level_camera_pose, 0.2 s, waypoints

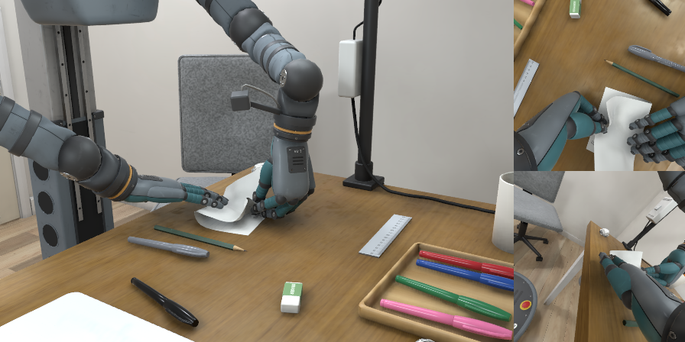R -151 377 843, 18 97 15, 75 -23 62, 29, tips 55 104 74, 27 144 97, 4 152 104, -18 145 97, -40 123 85. L -3 327 838, -45 71 53, -32 -69 65, 0, tips 15 -40 126, 21 -51 126, 4 -50 127, -13 -47 122, -27 -49 110. Camera 1085, 0 30 95, 100 2 0
R462594461518597515575477562029t500500500i500500500m500500500r500500500l500500500 L499582459455571553468431565000t500500500i500500500m500500500r500500500l500500500

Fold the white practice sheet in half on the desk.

R460596459517597515575477562028t501500500i500499500m500498502r500499500 L499582460455571554468431565000t502478493i500511496m500507496
